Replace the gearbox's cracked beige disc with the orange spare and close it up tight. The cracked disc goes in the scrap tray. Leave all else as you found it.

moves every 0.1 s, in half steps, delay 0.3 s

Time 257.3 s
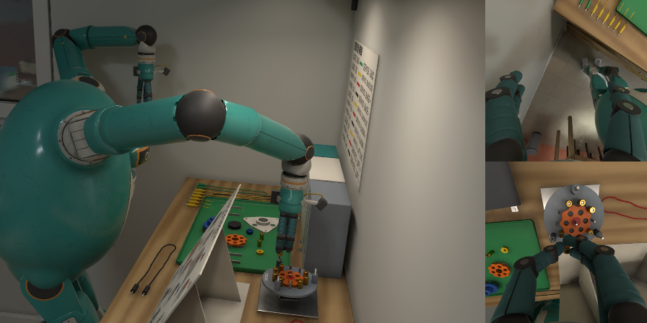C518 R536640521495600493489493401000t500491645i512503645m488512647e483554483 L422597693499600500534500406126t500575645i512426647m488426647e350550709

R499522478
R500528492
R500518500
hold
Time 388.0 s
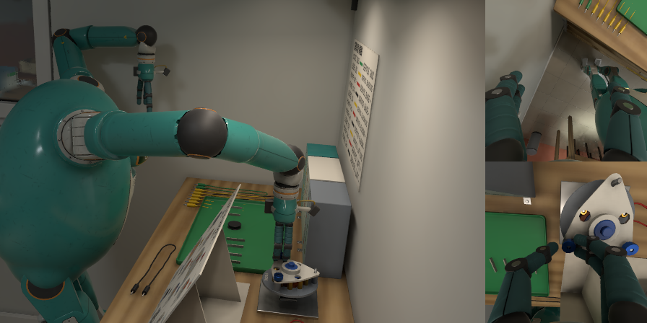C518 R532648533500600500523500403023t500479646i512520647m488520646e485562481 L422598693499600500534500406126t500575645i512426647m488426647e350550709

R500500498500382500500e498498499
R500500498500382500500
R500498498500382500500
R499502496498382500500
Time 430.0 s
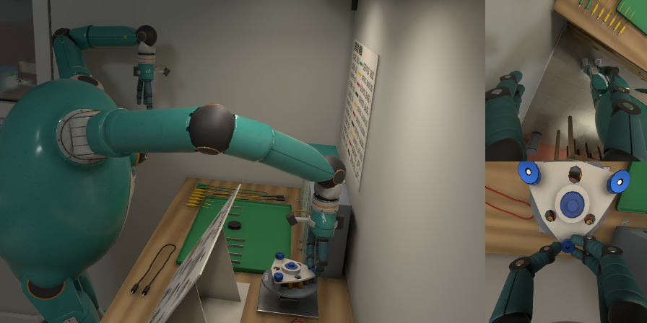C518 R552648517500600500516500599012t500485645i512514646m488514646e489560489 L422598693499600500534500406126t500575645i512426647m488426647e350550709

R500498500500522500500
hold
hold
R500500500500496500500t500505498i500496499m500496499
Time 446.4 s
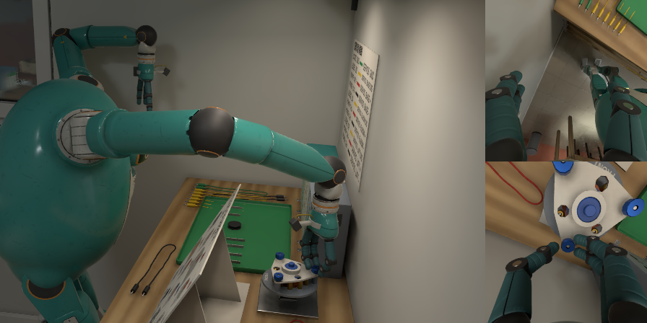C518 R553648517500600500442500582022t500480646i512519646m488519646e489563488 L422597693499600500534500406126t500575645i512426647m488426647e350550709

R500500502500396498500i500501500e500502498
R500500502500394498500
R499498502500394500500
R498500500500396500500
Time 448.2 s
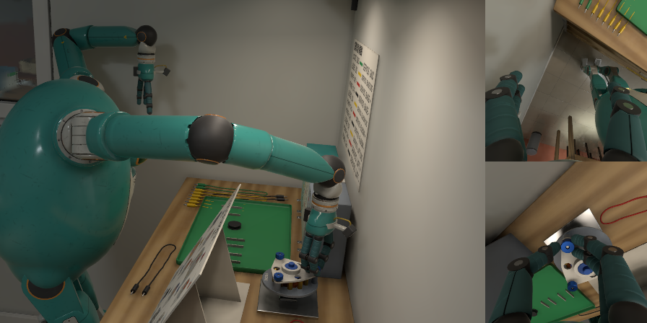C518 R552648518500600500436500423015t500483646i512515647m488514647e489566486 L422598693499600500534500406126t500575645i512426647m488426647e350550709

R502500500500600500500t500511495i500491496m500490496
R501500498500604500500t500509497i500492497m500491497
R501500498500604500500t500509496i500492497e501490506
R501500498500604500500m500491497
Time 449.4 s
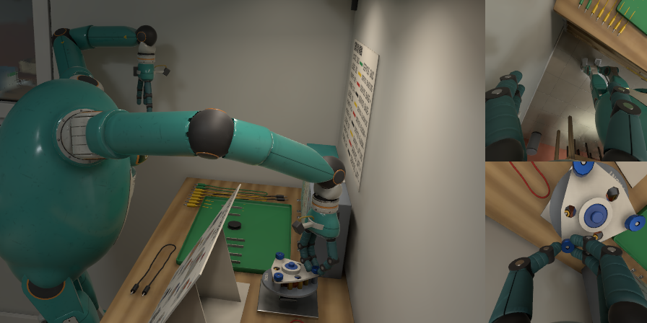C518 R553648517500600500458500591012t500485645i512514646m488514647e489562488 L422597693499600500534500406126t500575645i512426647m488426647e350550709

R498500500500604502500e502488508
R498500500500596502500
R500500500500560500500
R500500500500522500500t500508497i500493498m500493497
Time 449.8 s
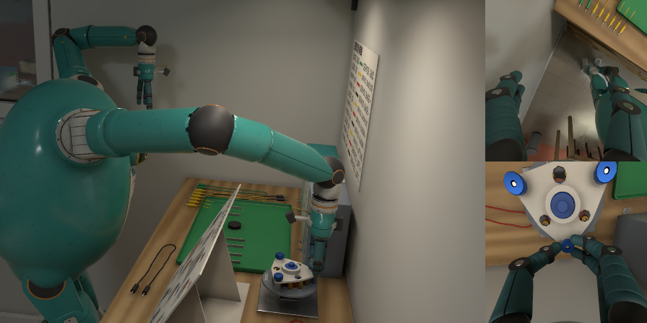C518 R552648517500600500535500594012t500485645i512514646m488514647e489560488 L422598693499600500534500406126t500575645i512426647m488426647e350550709

Rt500506498i500495498m500495498
hold
Rt500505498i500496498m500496498
R500500498500496500500t500502499i500499499m500498499
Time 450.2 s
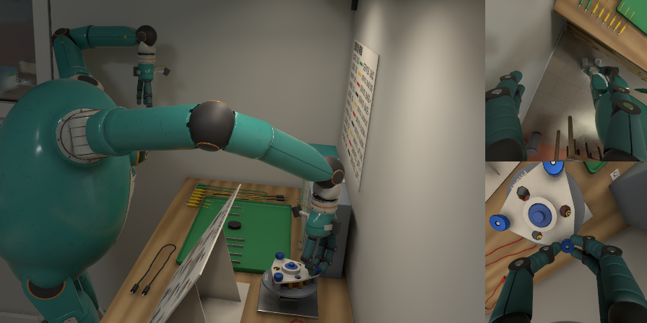C518 R552648517500600501567500575012t500485645i512514646m488514646e489560489 L422598693499600500534500406126t500575645i512426647m488426647e350550709

R500500498500486500500t500499500i500501500m500501500
R501500498500452500500t500498500i500502500m500502500
R502500500500416500500t500497500i500503500m500503500
R502500500500398498500t500496500i500503500m500504500
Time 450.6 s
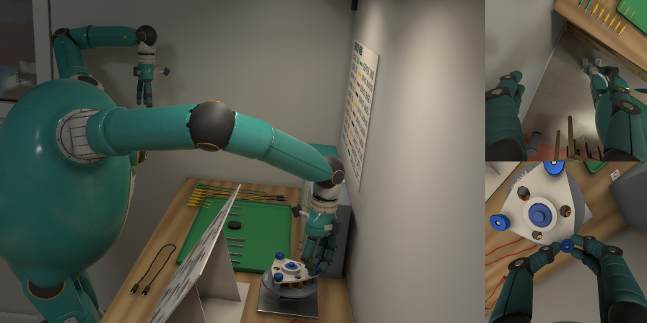C518 R552648517500600501563500578014t500484645i512515646m488515646e489560488 L422598693499600500534500406126t500575645i512426647m488426647e350550709

R502500500500394498500m500503500
R502498501500394500500t500499500
R502500501500396500500i500501500m500502500e502504501
R502500501500396498500i500501500
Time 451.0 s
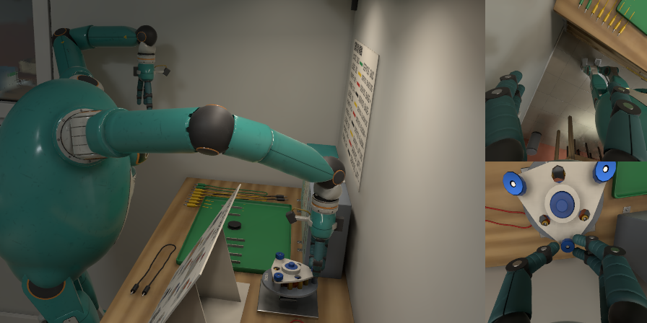C518 R552648517500600500498500600021t500480645i512519647m488518646e489562487 L422598693499600500534500406126t500575645i512426647m488426647e350550709

R500500502500394498500t500499500m500501500
R500500502500394500500
R500500502500396500500
R501500504500396500500
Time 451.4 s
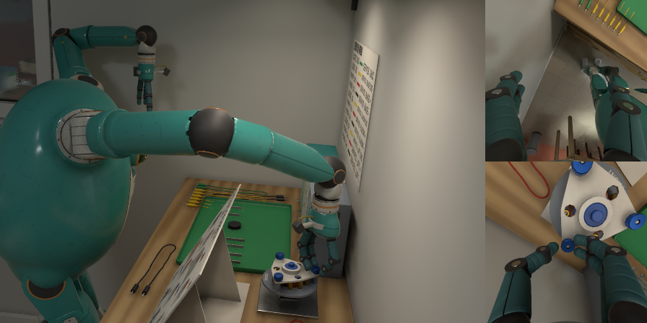C518 R553648517500600500427500569023t500480645i512520647m488520647e489563487 L422598693499600500534500406126t500575645i512426647m488426647e350550709

R500500502500394500500e500502500
R500500502500394500500
R500500502500394498500
R498500500500396498500
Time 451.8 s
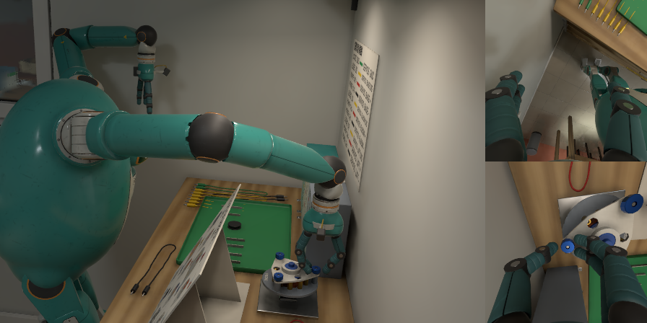C518 R553648518500600500400500497024t500479645i512520647m488520647e489565487 L422598693499600500534500406126t500575645i512426647m488426647e350550709

R498500500500402500500
R498500500500438500500
R498500500500478500500
R500500500
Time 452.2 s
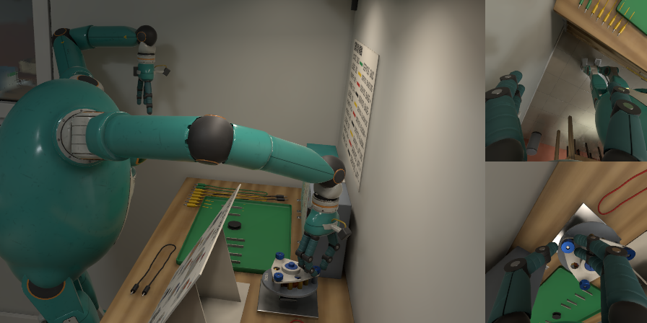C518 R553648518500600500431500428024t500479645i512520647m488520647e489566486 L422598693499600500534500406126t500575645i512426647m488426647e350550709

hold
Rt500504500i500496500m500496500
R500500500500504500500t500509500i500495500m500495500
R500500500500508500500t500504500i500495500
R500500500500508500500t500505500i500495500m500495500
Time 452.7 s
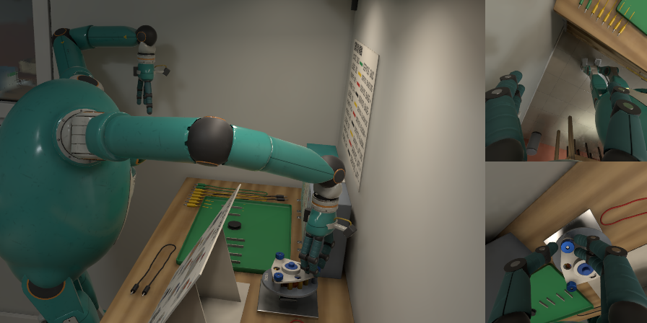C518 R553648518500600500438500421023t500479645i512519647m488519647e489566486 L422598693499600500534500406126t500575645i512426647m488426647e350550709

R500500500500510500500t500499500i500498500m500499500
R500500500500528500500t500508497i500495498m500494498e501492504
R502500500500548500500t500516493i500489495m500489495
R502500500500558500500t500523489i500485493m500484493
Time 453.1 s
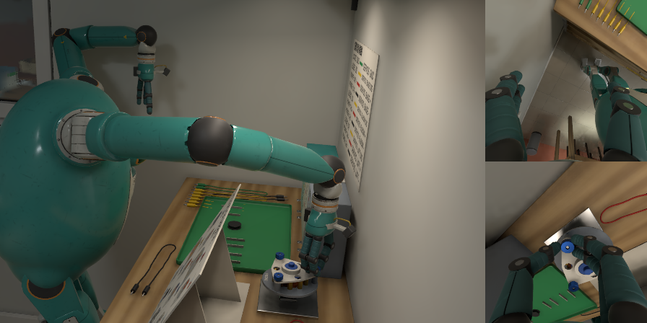C518 R553648518500600500433500425015t500484646i512515647m488516647e489566486 L422598693499600500534500406126t500575645i512426647m488426647e350550709

R502500500500558500500t500521490
R500498498500558500500i500485494
R500498498500558500500
R500498498500558500500m500485494
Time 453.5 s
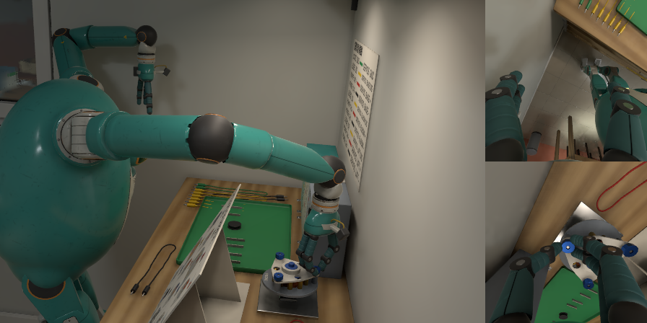C518 R553648518500600500410500457011t500487645i512514646m488515646e489565486 L422598693499600500534500406126t500575645i512426647m488426647e350550709

R500498498500558500500
R500498498500558500500
R500498498500558500500e501492504
R500498500500558500500
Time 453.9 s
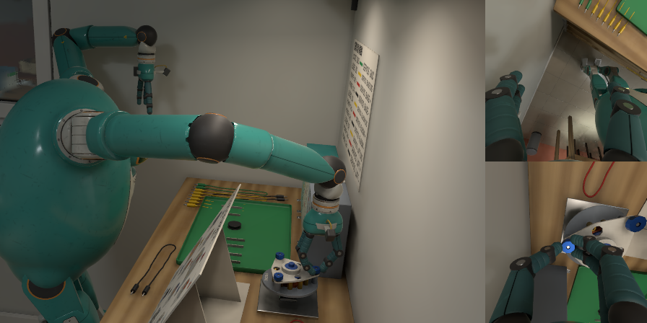C518 R553648518500600500400500499011t500486645i512514646m488514646e489565486 L422598693499600500534500406126t500575645i512426647m488426647e350550709

R500498500500558500500
R500498498500558500500
R500498498500558500500
R500498500500558500500
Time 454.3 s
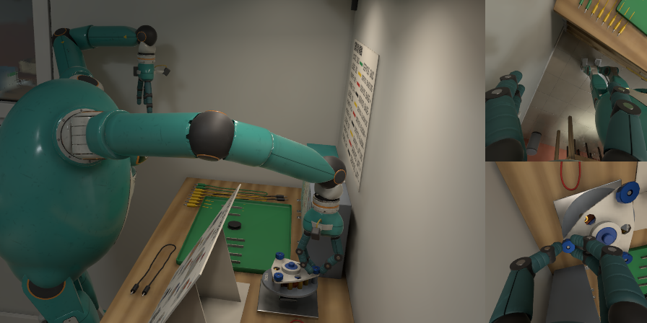C518 R553648518500600500409500542011t500487645i512514646m488514646e489564487 L422598693499600500534500406126t500575645i512426647m488426647e350550709

R500498500500558500500
R500498500500558500500
R498498500500558500500e501490504
R498498500500558500500
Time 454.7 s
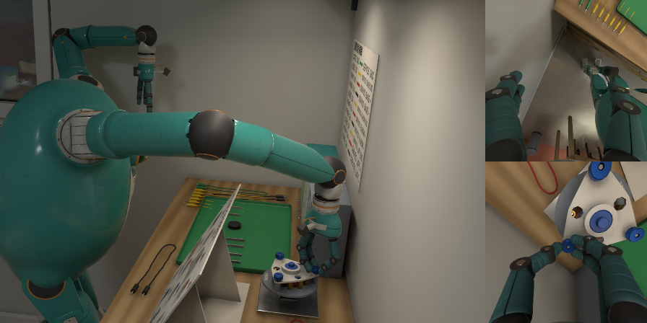C518 R553648517500600500436500577011t500487645i512514646m488514646e489564487 L422598693499600500534500406126t500575645i512426647m488426647e350550709

R500498500500558500500
R500498500500558500500
R500498500500558500500i500484493
R498498500500558500500
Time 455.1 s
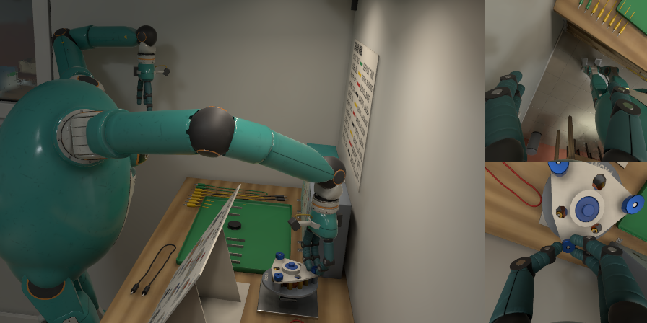C518 R553648517500600500475500597010t500487645i512514646m488514646e489562488 L422598693499600500534500406126t500575645i512426647m488426647e350550709

R498498500500558500500
R500498500500558500500
R500498502500558500500
R500498502500558500500e501492506
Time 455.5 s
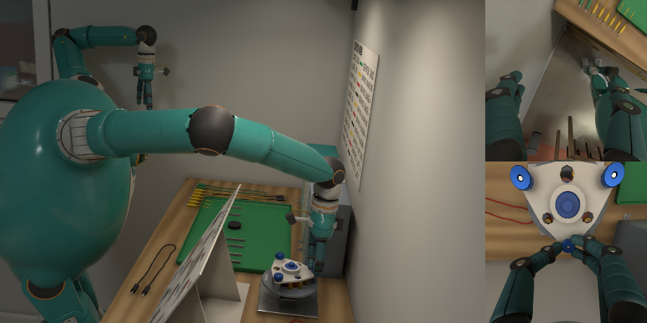C518 R552648517500600500518500598010t500487645i512514646m488514646e489562488 L422597693499600500534500406126t500575645i512426647m488426647e350550709

R500498502500554500500
R500498502500534500500
hold
hold
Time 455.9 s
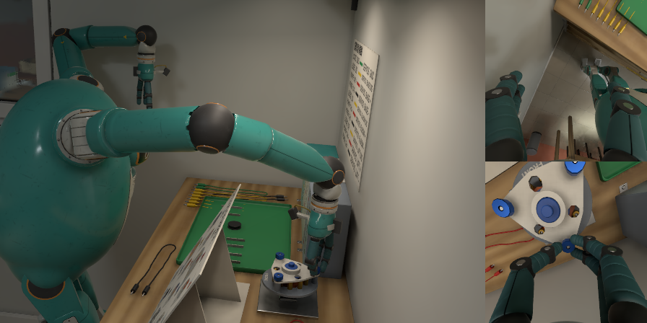C518 R552648517500600500557500582010t500486645i512514646m488514646e489560488 L422597693499600500534500406126t500575645i512426647m488426647e350550709

R502498501500498500500t500515493i500488495m500489496
R502498501500486500500t500505498i500496499m500496499
R502498501500446498500t500499500i500501500m500501500
R502498500500406498500t500498500i500502500m500502500
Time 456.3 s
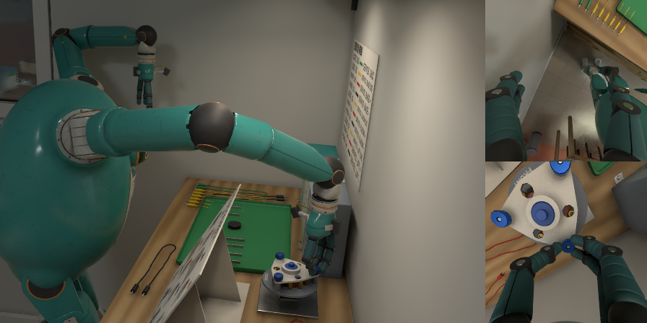C518 R552648517500600500561500579010t500486645i512514646m488514646e489560488 L422598693499600500534500406126t500575645i512426647m488426647e350550709

R502500500500388500500t500498500i500503500m500504500
R502502500500384500500t500497500i500503500m500504500e502506500
R502502500500382500500t500498499i500503499
R502500501500384500500t500498500i500502500
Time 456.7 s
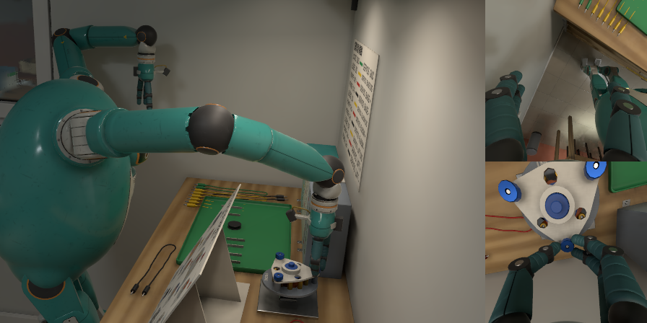C518 R552648517500600500507500600016t500483645i512517647m488516646e489562487 L422598693499600500534500406126t500575645i512426647m488426647e350550709

R500500500498384500500t500498500m500501500
R500500502500382498500m500501500
R500500502500382500500e500504498
R500500502500384500500t500499500m500501500
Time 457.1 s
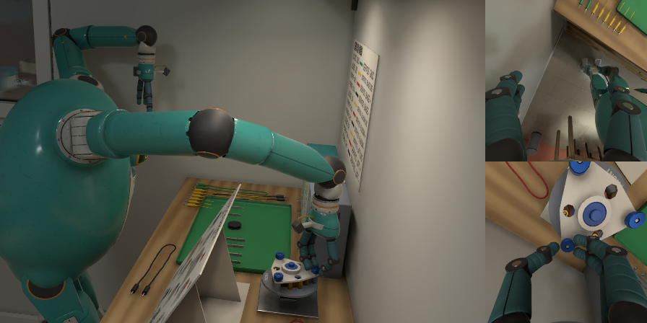C518 R553648517500600500427500569021t500481645i512519646m488519646e489563487 L422598693499600500534500406126t500575645i512426647m488426647e350550709

R500500502500384498500
R499500502500384498500
R499500502500382500500
R498500500500392500500e500500500
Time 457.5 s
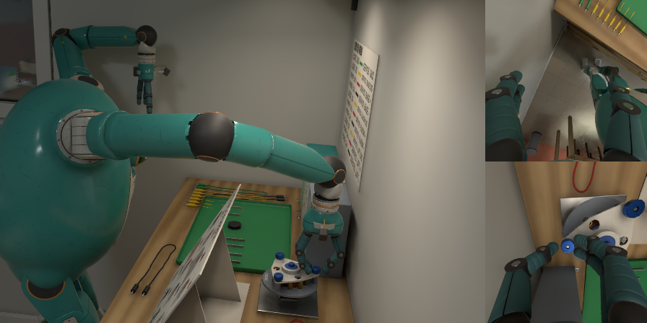C518 R553648518500600500401500488023t500479645i512520647m488520646e489565486 L422598693499600500534500406126t500575645i512426647m488426647e350550709

R498500500500432500500
hold
R500500500500496500500
hold
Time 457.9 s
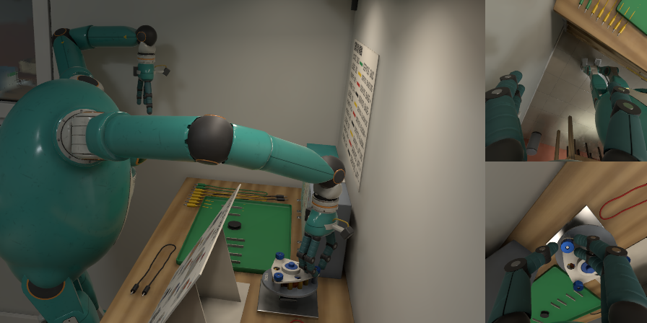C518 R553648518500600500434501425023t500479645i512520647m488520646e489565486 L422597693499600500534500406126t500575645i512426647m488426647e350550709

hold
R500500500500504500500t500504500i500496500m500497500
R500500500500508500500i500495500m500496500
R500500500500508500500t500504500i500495500m500496500
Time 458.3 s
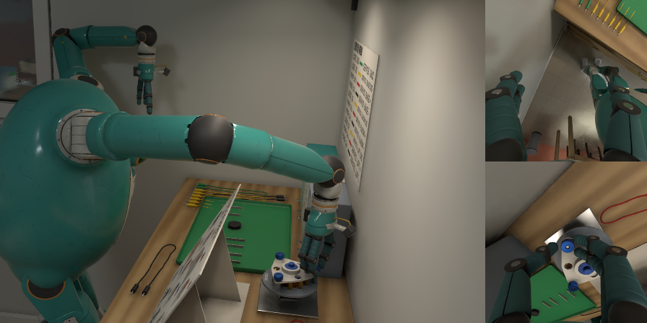C518 R553648518500600500436501424023t500479645i512520647m488520646e489565486 L422598693499600500534500406126t500575645i512426647m488426647e350550709

R500500500500510500500t500505500i500495500m500496500
R502500500500528500500i500499500m500496500
R502500500500548500500t500499500m500496500
R500500500500558500500t500504498i500495498m500497499
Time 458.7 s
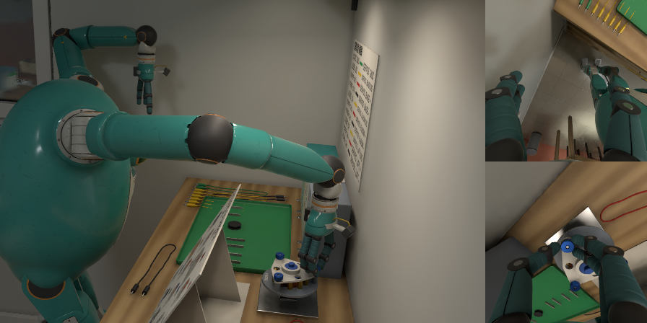C518 R553648518500600500431500428016t500483645i512516647m488516646e489565486 L422598693499600500534500406126t500575645i512426647m488426647e350550709

R500500500500558500500t500511495i500489496m500492496
R502500500500558500500t500516493i500487495m500489495
R502500500500558500500t500515494i500489496
R502500500500558500500t500515494i500489496m500488496
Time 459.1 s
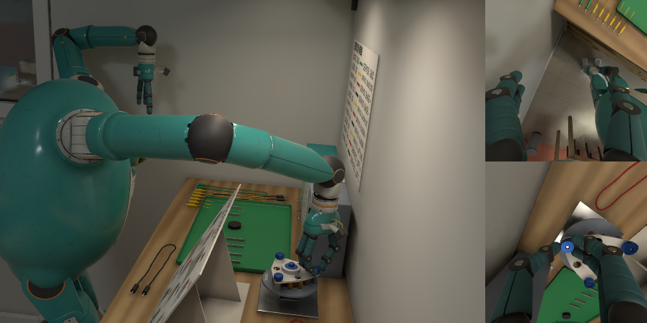C518 R553648518500600500408500460013t500484645i512514646m488515647e489565486 L422598693499600500534500406126t500575645i512426647m488426647e350550709

R500500500500558500500t500517493i500488495m500486495
R500498502502558500500t500518492i500488495m500483494
R501498504502560500500t500519491m500482492e501490504
R501500504500560500500m500481492
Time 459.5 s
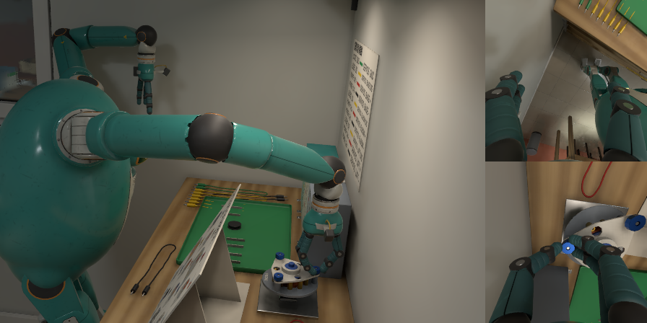C518 R553648517500600500400500503010t500486645i512511646m488516646e489565486 L422597693499600500534500406126t500575645i512426647m488426647e350550709

R500500502500478500500i500492497
Rm500478491
Rt500519491i500497499m500477491
hold
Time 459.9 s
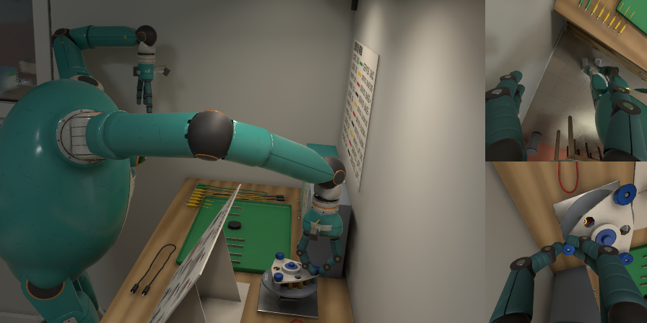C518 R553648516500600500403500524007t500487645i512506644m488517647e489564486 L422597693499600500534500406126t500575645i512426647m488426647e350550709

hold
Rt500511495i500498499m500487495
Rt500501500i500499500m500498500
Rt500498500i500501500m500501500
Rt500497500i500503500m500502500
Rt500497500i500504500m500504500
Rt500493500i500512501m500507500
Rt500484500i500525502m500517499
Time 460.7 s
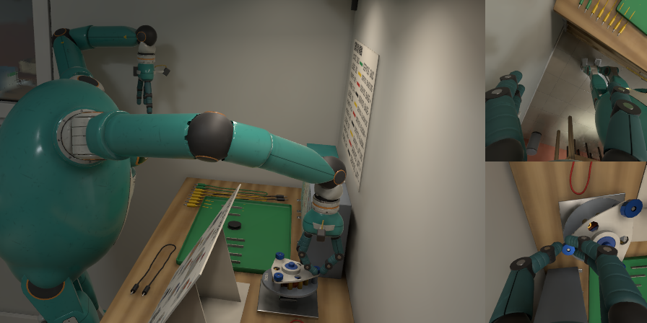C518 R553648516500600500401500516010t500485645i512506644m488519647e489564486 L422598693499600500534500406126t500575645i512426647m488426647e350550709

Rt500483500i500532501m500522499
Rt500487500i500525501
R500500500i500509500m500506500
Ri500502501
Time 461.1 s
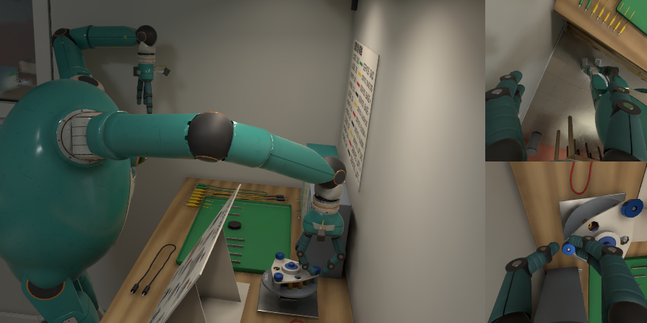C518 R553648517500600500401500516033t500475645i512521646m488528647e489564486 L422598693499600500534500406126t500575645i512426647m488426647e350550709

hold
R496494499m500503501
R498482499i500502501
R491466498500502500500i500502501
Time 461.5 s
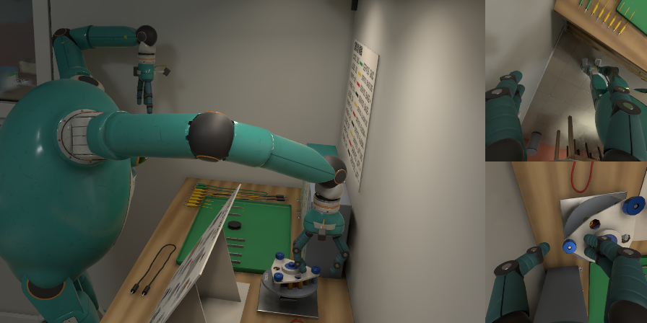C518 R553648517501600500401500516052t500466645i512534646m488535646e489564486 L422598693499600500534500406126t500575645i512426647m488426647e350550709

R479452499500504500500i500500501m500500501
R467452508500506500500i500499500m500497500
R456458529500512500500m500496500
R446466556500520500500
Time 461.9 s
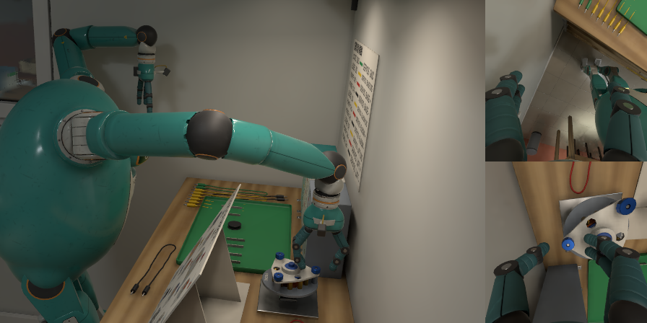C518 R552643517501600500401500517054t500465645i512535647m488538647e486561484 L422598693499600500534500406126t500575645i512426647m488426647e350550709

R440472582500526502500
R440480601500528502500
R444488608500528500500
R446496610500528500500
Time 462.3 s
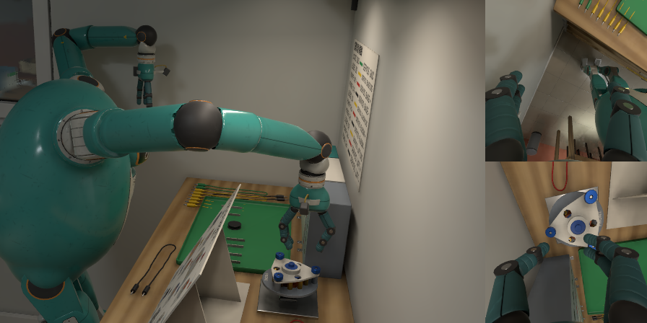C518 R541634526501600500404501528052t500465645i512534647m488535647e483557482 L422598693499600500534500406126t500575645i512426647m488426647e350550709

R447504612500528502500e532486556
R450508615500530502500e535484568
R452512615500530500500
R453518612500528500500
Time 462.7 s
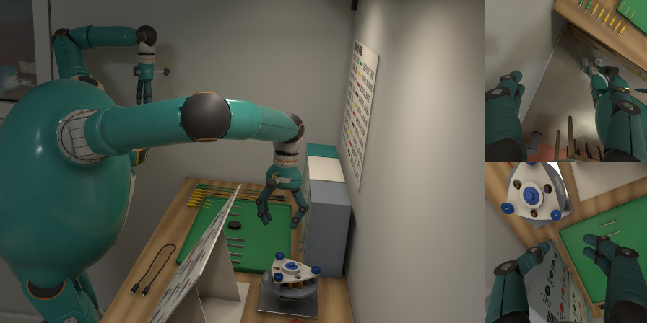C518 R529632549501600500412501548052t500465645i512534647m488534647e489554491 L422598693499600500534500406126t500575645i512426647m488426647e350550709

R455522614502528500500
R457528611502528501500
R459536611502526501500e525508603
R462544608500526500500
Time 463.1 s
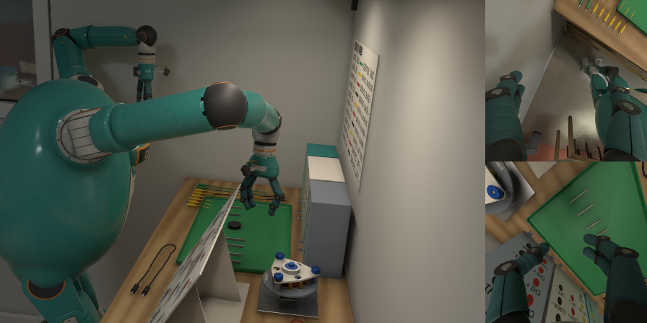C518 R518635574501600499424501565052t500465645i512534647m488534647e497553509 L422598693499600500534500406126t500575645i512426647m488426647e350550709

R465554603500526500500
R469564592502522500500
R477574574502518500500
R486570551502516500500
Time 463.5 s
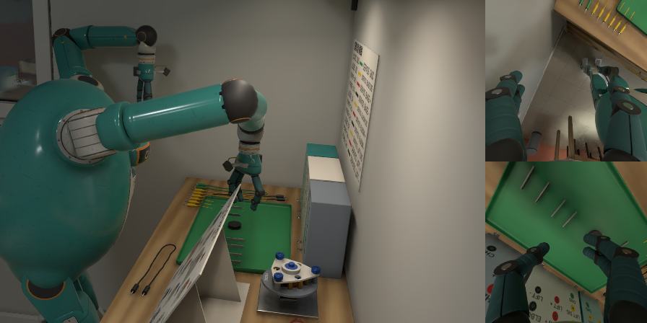C518 R509644599500600499439501579052t500465645i512534647m488534647e501557533 L422598693499600500534500406126t500575645i512426647m488426647e350550709

R493554529502510500500
R497534513502506500500
hold
hold
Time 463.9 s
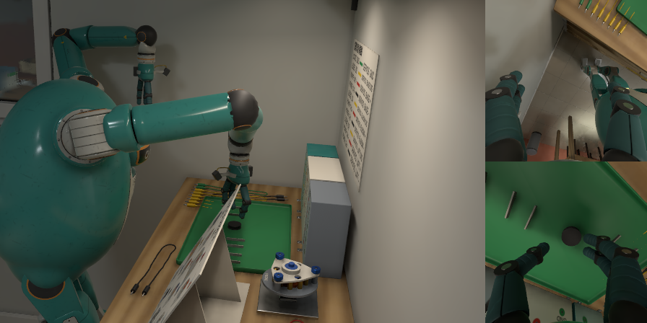C518 R504659613500600500450500587052t500465645i512534647m488534647e502566547 L422598693499600500534500406126t500575645i512426647m488426647e350550709

R500500500
hold
hold
hold
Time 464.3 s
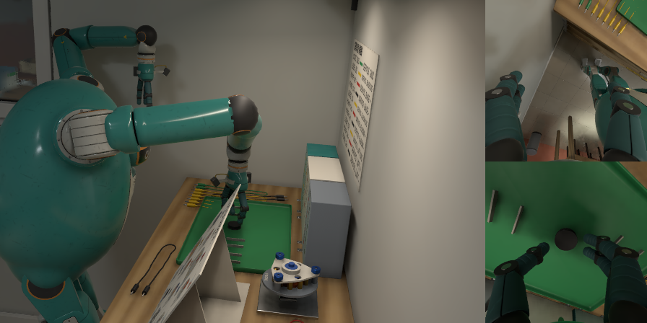C518 R504662614500600500452500588052t500465645i512534647m488534647e502567547 L422598693499600500534500406126t500575645i512426647m488426647e350550709

hold
R502516500
R502530500
R502530500
R502520500
R500512500
hold
